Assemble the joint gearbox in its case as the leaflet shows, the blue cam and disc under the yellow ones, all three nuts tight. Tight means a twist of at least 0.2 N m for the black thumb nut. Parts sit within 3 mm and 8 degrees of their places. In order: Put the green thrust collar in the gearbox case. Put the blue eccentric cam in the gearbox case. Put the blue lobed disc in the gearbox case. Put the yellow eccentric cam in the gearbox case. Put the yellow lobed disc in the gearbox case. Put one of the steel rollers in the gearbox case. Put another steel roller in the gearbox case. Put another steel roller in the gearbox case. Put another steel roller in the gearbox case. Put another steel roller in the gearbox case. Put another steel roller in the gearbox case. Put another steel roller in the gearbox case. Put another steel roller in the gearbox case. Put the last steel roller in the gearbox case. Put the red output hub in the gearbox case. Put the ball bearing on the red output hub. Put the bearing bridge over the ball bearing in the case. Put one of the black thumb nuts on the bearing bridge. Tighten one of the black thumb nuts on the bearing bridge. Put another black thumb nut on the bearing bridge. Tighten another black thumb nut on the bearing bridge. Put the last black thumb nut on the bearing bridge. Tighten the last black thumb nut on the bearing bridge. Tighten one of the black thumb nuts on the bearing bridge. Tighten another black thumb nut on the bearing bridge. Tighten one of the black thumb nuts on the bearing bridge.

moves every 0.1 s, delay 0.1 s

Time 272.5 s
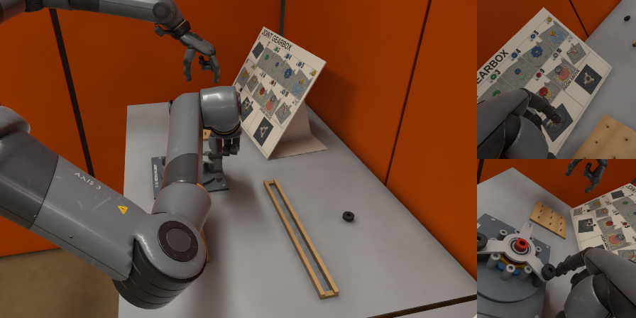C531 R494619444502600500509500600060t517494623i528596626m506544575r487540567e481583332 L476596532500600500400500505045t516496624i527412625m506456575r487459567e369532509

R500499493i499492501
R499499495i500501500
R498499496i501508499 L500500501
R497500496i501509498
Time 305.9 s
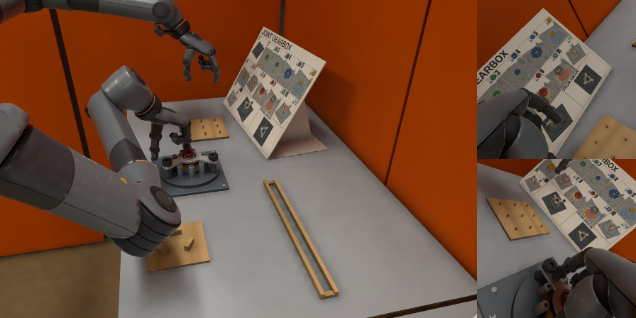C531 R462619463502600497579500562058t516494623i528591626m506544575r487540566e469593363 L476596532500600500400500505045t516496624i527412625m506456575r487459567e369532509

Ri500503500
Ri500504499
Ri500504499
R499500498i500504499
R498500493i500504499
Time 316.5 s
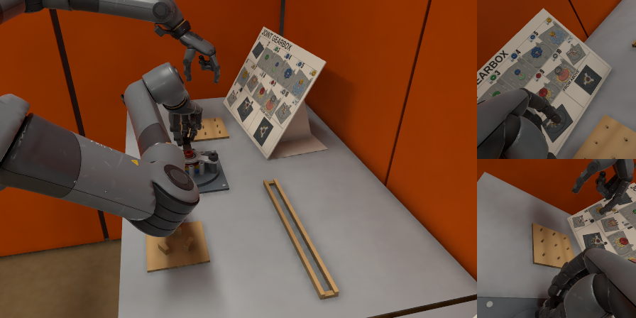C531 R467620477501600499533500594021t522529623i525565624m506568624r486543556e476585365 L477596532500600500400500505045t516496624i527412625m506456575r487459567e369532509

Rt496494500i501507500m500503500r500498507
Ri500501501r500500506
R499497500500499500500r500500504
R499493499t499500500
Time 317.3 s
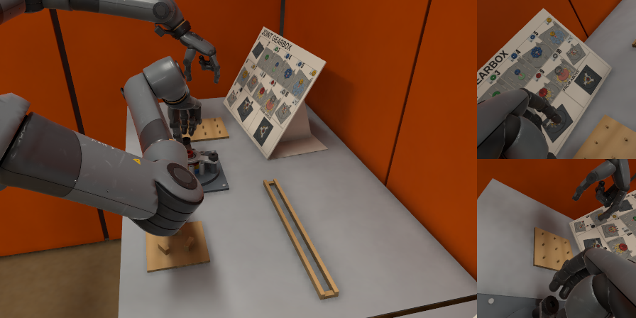C531 R467615475501600499526500597035t517521623i526572625m506572624r487540566e478583363 L477596532500600500400500505045t516496624i527412625m506456575r487459567e369532509

R494495477500476500500
R494499475500474500500
R494501475500473500500
R493501474500472500500
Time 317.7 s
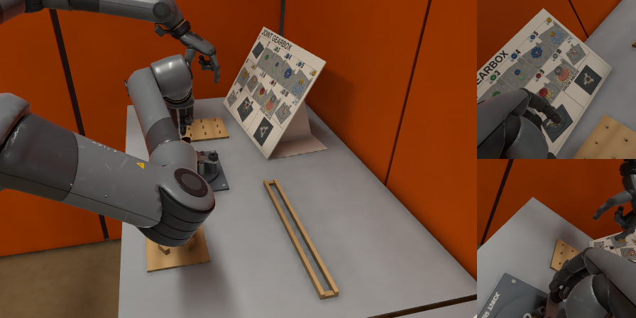C531 R464612464502600500487500599035t517521623i526572625m506572624r487540567e484579352 L477596532500600500400500505045t516496624i527412625m506456575r487459567e369532509

R493500474500473500500
R493500476500474500500
R494501479499477501500
R496503483499481501500
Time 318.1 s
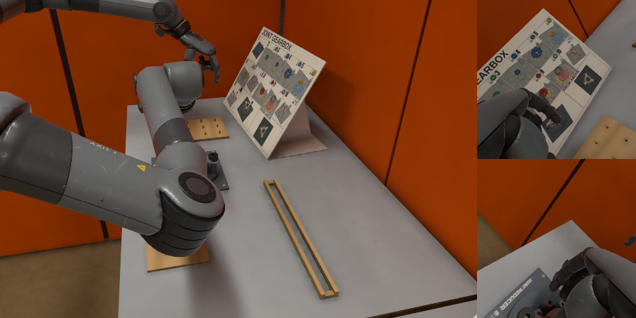C531 R461612453503600502450500586035t517521623i526572625m506572624r487540567e488575345 L477596532500600500400500505045t516496624i527412625m506456575r487459567e369532509

R497508488499487500500
R499515493499493500500
R499516497
R500512499500499500500
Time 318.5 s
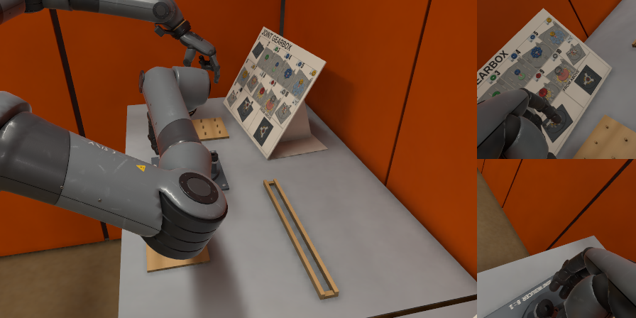C531 R460617448502600501436500577035t517521623i526572625m506572624r487540567e487576344 L477596532500600500400500505045t516496624i527412625m506456575r487459567e369532509

R500507500
hold
hold
Ri500498500m500499500
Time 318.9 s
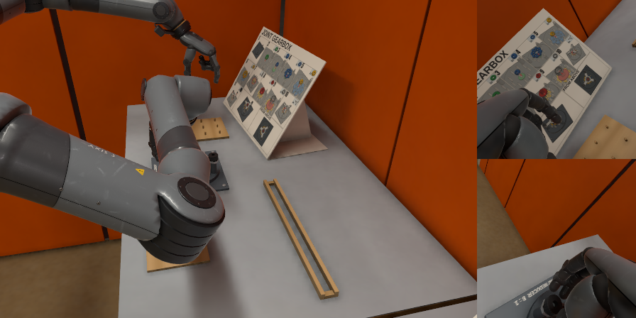C531 R460619448502600502436500577035t517521623i526572625m506572624r487540567e487576344 L477596532500600500400500505045t516496624i527412625m506456575r487459567e369532509

Rt500504500i499494500m500495500
hold
Rt500504500i499494499m500495500
Rt500504500i499494499m500495500
Ri499494500m500495500
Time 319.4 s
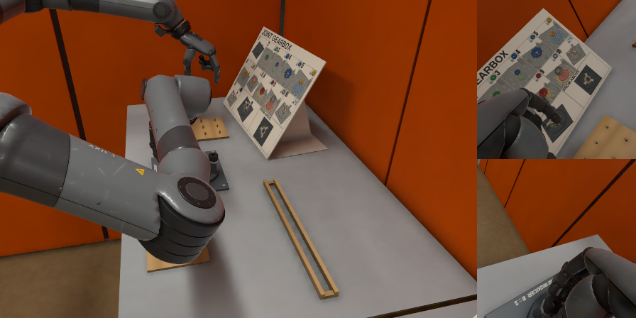C531 R460619448502600502436500577025t517525623i525566625m506567624r487540567e487576344 L477596532500600500400500505045t516496624i527412625m506456575r487459567e369532509

Rt500504500i500501500m500495500
Rt500504500i500501500m500495500
Rt500501500i500498500m500499500
R500500500500505501500t501514496i499489498m500493497r500500498
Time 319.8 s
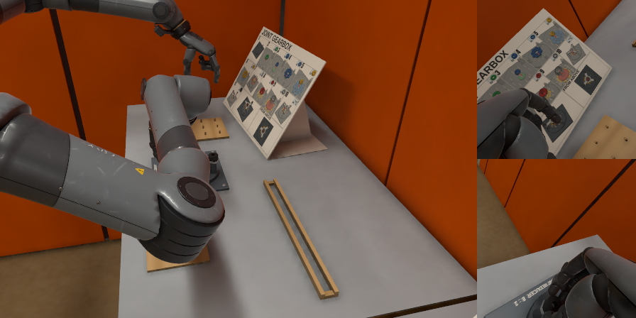C531 R460619449502600502436500577020t517528624i525565625m506563625r487540567e487576344 L477596532500600500400500505045t516496624i527412625m506456575r487459567e369532509

R500501500500513501500t502523492i499485495m500488494r500500497
R500501500500518500500t503526490i499485494m500486493
R500500500500519500500t504529488i499484494m500485493r500500497
R501500500500519500500t505532486i499483493m500484492r500500497
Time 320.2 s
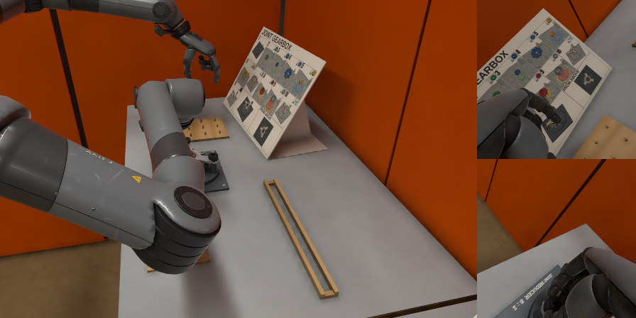C531 R460619449502600501455500589016t516530623i525562624m506562624r487540563e485579341 L476596532500600500400500505045t516496624i527412625m506456575r487459567e369532509

R501500500500519500500r500500497
R501500500500519500500t506535484i498481493m500482491r500500497
R500500500500519500500t507536483i498480492
R501500500500519500500r500501497
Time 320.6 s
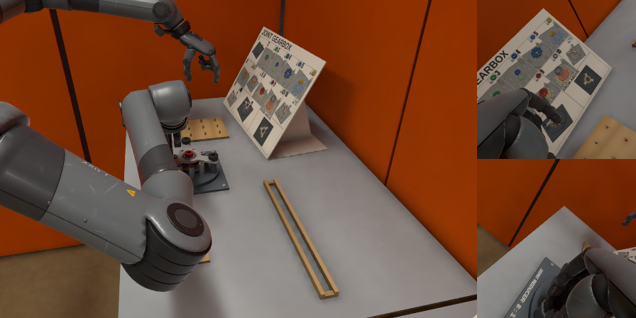C531 R459619449501600500482500598015t514531623i525562624m506562624r487540560e482584338 L476596532500600500400500505045t516496624i527412625m506456575r487459567e369532509

R501500500500519499500t509536483
R501500500500519499500
R501500500500519500500t510536483r500501499
R501500500500519500500
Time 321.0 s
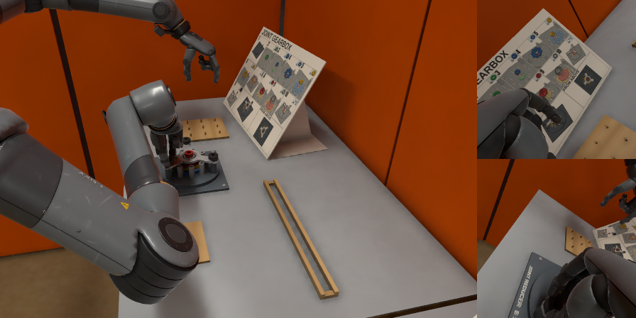C531 R459619450502600500510500599015t513531623i525562624m506562624r487542557e477589338 L476596532500600500400500505045t516496624i527412625m506456575r487459567e369532509

R501500500500519500500
R501500500500516500500t512536482m500481490r500501499
R502499500499511499500
R502499500499508499500
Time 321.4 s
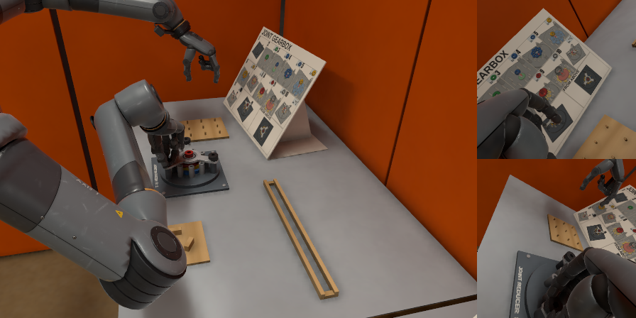C531 R459619450502600500532500595015t512531623i525561624m506562624r486543556e474593340 L476596532500600500400500505045t516496624i527412625m506456575r487459567e369532509

R502500500500507500500
R501499500500507500500t514537482
R500500500500499500500
hold
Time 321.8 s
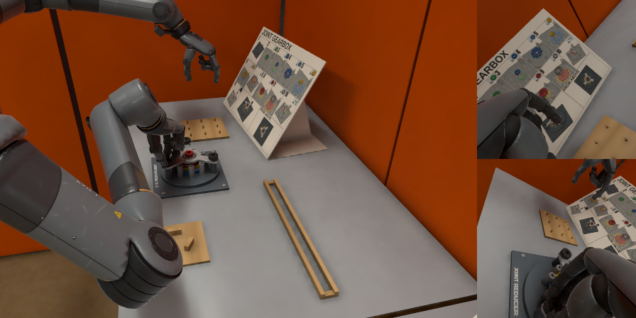C531 R459619450502600499539500592015t512531623i525561624m506562624r486543556e472594341 L476596532500600500400500505045t516496624i527412625m506456575r487459567e369532509

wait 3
Rt511528489i499485495m500486494
Rt504510497i500495498m500495498
Rt500499500i500501500m500501500
Rt500499500i500501500m500501500
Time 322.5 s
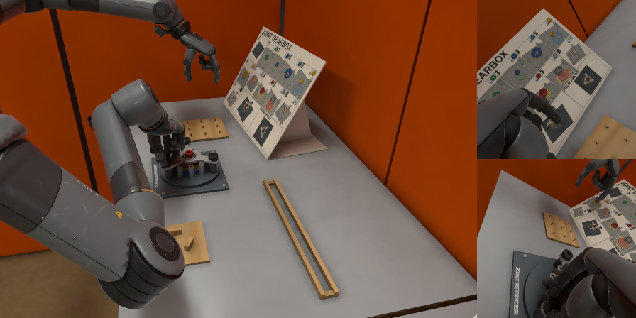C531 R459619450502600500535500594017t513529623i525562624m506563624r486543556e473594341 L477596532500600500400500505045t516496624i527412625m506456575r487459567e369532509

R500500499t501499500i500502500m500501500
Rt501499500i500502500m500502500
Rt501495500i501505500m500506500r500499502
Rt503492500i501509500m500510500r500499505
R500500500t503494501m500506500r500499505
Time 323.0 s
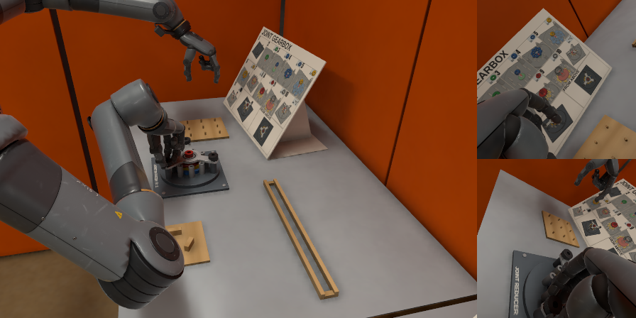C531 R460619450502600500536500593026t513525623i525567625m506568624r487542557e473594341 L477596532500600500400500505045t516496624i527412625m506456575r487459567e369532509

Rt502498501i500504500r500499505
R500499500t501500500r500499505
R501496500500498500500t501501500r500499505
R504491501500496500500
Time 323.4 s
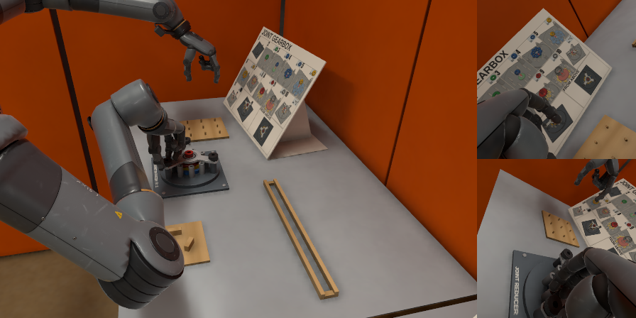C531 R460619450502600500536500593035t516521623i526572625m506572624r487541564e473593341 L477596532500600500400500505045t516496624i527412625m506456575r487459567e369532509

R510486502500492500500
R515484503500486500500
R521489504500480500500
R526494506500475500500
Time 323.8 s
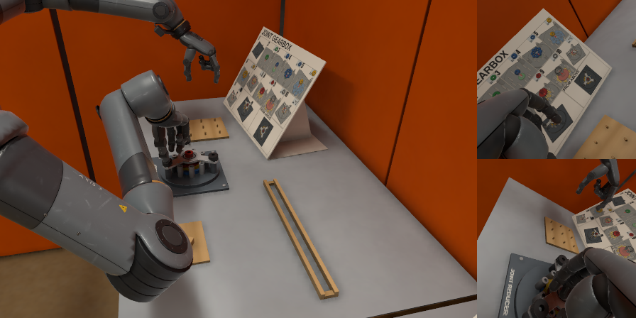C531 R464613451502600500520500598035t517521624i526572625m506572624r487541566e479587340 L477596532500600500400500505045t516496624i527412625m506456575r487459567e369532509

R529497507500473500500
R530499507500472500500
R530500507500472500500
R529499507500473500500
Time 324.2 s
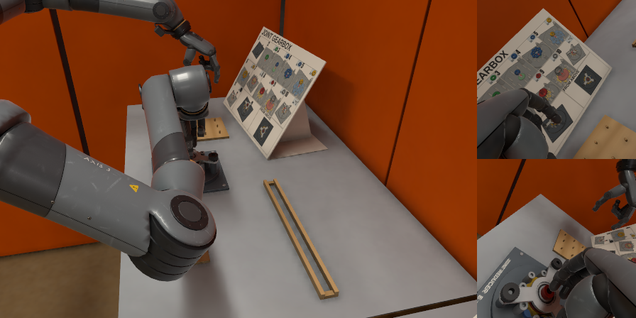C531 R477613453502600500479501598035t517521624i526572625m506572624r487541567e487577343 L477596532500600501400500505045t516496624i527412625m506456575r487459567e369532509

R525500506500477500500
R520503505500482500500
R512509503500488500500
R506515501500493500500
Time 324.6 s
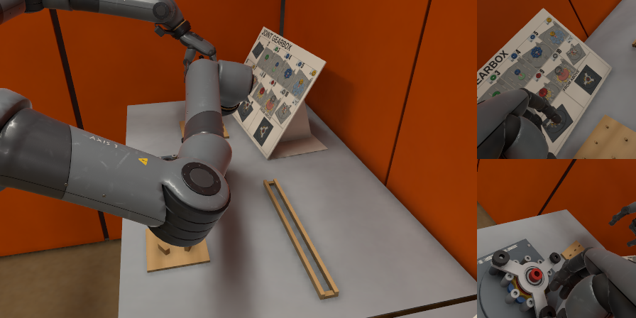C531 R487614456502600501449500586035t517521624i526572625m506572624r487541567e489572350 L477596532500600501400500505045t516496624i527412625m506456575r487459567e369532509

R503515499
R501511499
R500506500
hold
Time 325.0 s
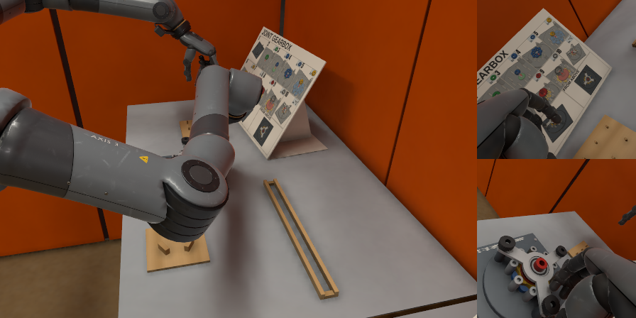C531 R488619455502600501446501584035t517521624i526572625m506572624r487541567e488574351 L477596532500600500400500505045t516496624i527412625m506456575r487459567e369532509

hold
hold
Rt500505500i500495500m500495500
hold
Ri500495500m500495500
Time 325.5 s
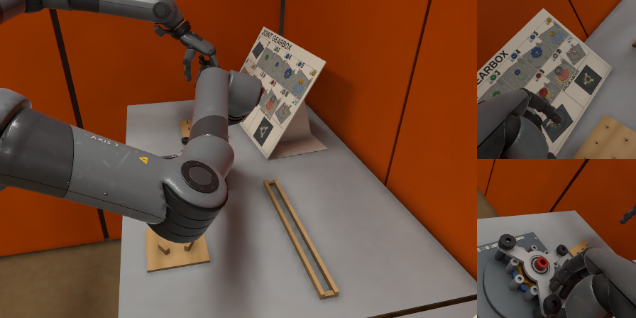C531 R488619456502600501446501584030t517524624i526570625m506570624r487541567e488574351 L477596532500600500400500505045t516496624i527412625m506456575r487459567e369532509

Rt500504500i500495500m500495500
Rt500504500i500495500m500495500
Rt500504500i500495500m500495500
Rt500499500i500499500m500495500
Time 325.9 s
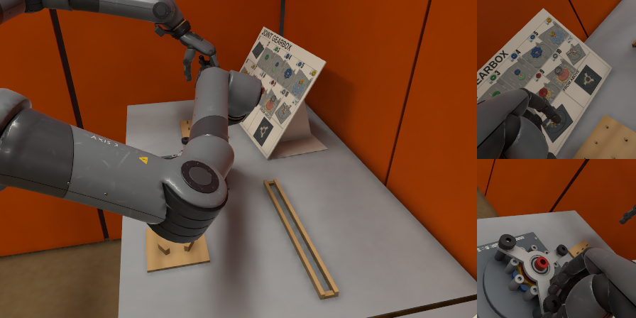C531 R488619456502600501446501584020t517528624i525565625m506563624r487541567e488574351 L477596532500600500400500505045t516496624i527412625m506456575r487459567e369532509

Rm500495500
R500500499500504500500t501515495i499491497m500494497r500500499
R500500498500511500500t503528490i499485495m500489494r500500497
R499499498501517500500t503530489i499485495m500488493
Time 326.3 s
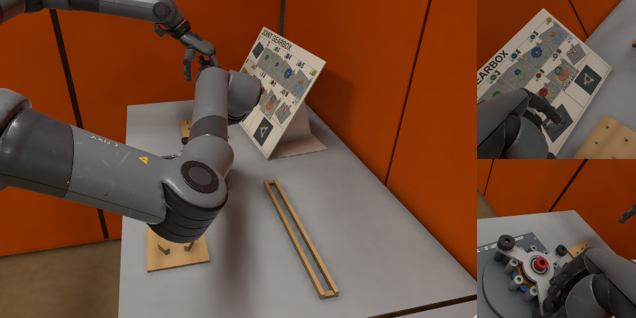C531 R488619456502600500450501587017t516529623i525563625m506561625r487541566e488575349 L477596532500600500400500505045t516496624i527412625m506456575r487459567e369532509

R499499499501519500500t504527490i499485495r500500497
R499499499500519500500t507530488i499483494m500485493r500500497
R500499500500519500500t509534485i498481493m500483491
R500499500500519500500t510537483i498480492m500481490r500500497
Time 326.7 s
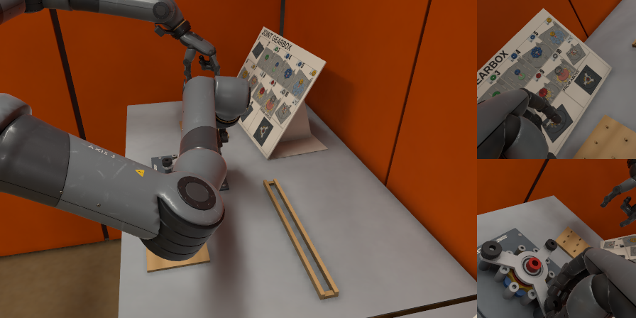C531 R487619456502600501472500596015t513531623i525563624m506562624r487541562e486577345 L477596532500600500400500505045t516496624i527412625m506456575r487459567e369532509

R500499499500519499500
R500499499500519499500t511537482r500501497
R500499500500520500500t512537482
R499499500500517500500
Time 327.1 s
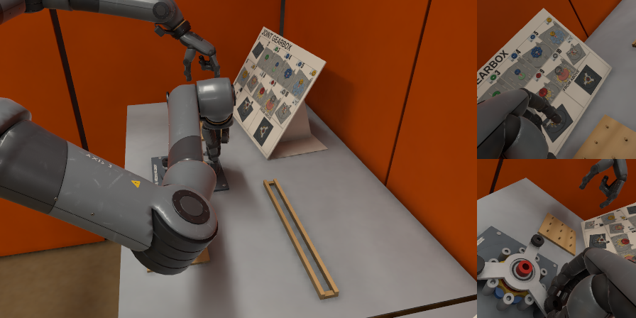C531 R488619456502600500504500600014t511531622i525563624m506561624r487541559e483582343 L477596532500600500400500505045t516496624i527412625m506456575r487459567e369532509

R499499499500511500500t513537482i498479492r500501498
R499499499500508500500
R499499499500507500500t515537482r500501499
R499499500500507499500
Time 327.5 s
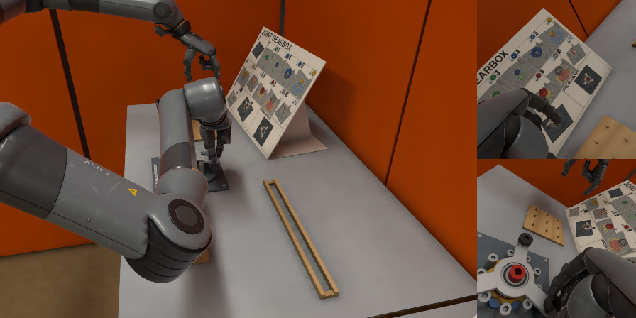C531 R488619456502600500519500598014t511532622i525563625m506560624r486542557e482584343 L477596532500600500400500505045t516496624i527412625m506456575r487459567e369532509

R499499500499507499500
R499499500499507500500
R499499500500507500500
R499499499500507500500
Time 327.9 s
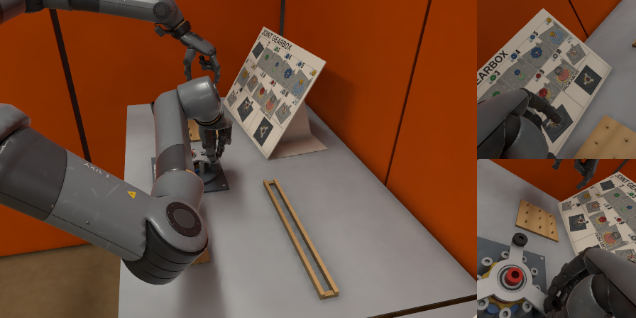C531 R488619456502600499530500596014t512531623i525562625m506560624r486543557e480586343 L477596532500600500400500505045t516496624i527412625m506456575r487459567e369532509

R500499499500507500500t515538481i498479491m500483491
R500499499500507500500
R499499500500498500500
hold
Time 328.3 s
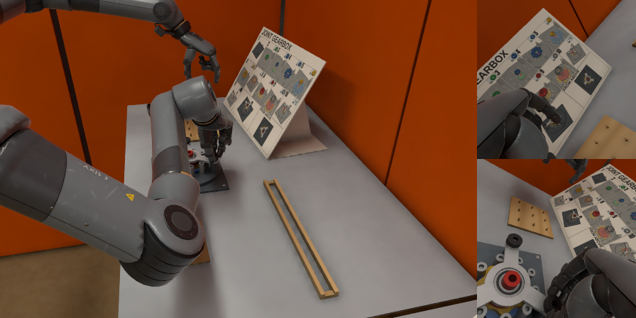C531 R488619456502600499537500593014t514531623i525562625m506561624r486543557e480586344 L477596532500600500400500505045t516496624i527412625m506456575r487459567e369532509

hold
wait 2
Rt508522492i499488496m500490496
Rt501502500i500499500m500499500
Rt500499500i500501500m500501500
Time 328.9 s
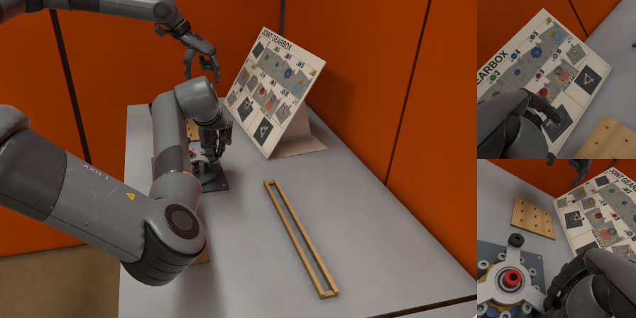C531 R488619456502600499533500594015t515531623i525563625m506560624r486543557e480586343 L477596532500600500400500505045t516496624i527412625m506456575r487459567e369532509

Rt500499500i500502500m500501500
R500500499t501499499m500501499
Rt501498500i500502500m500502500
Rt502493500i501508500m500508500r500499503
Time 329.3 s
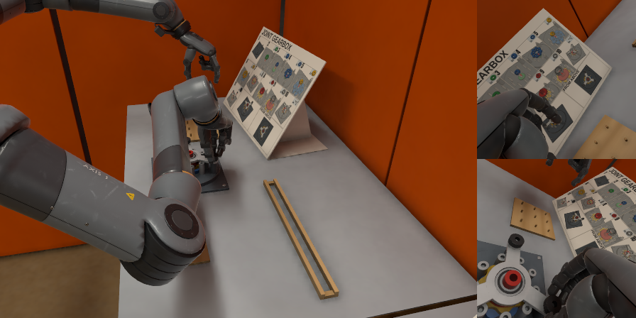C531 R488619456502600499533500594020t514528623i525565625m506563624r486543557e480586344 L477596532500600500400500505045t516496624i527412625m506456575r487459567e369532509

Ri501509499m500511500r500498506
Ri500505499m500507500r500497507
Ri500501500r500499506
R500498500m500499500r500500504
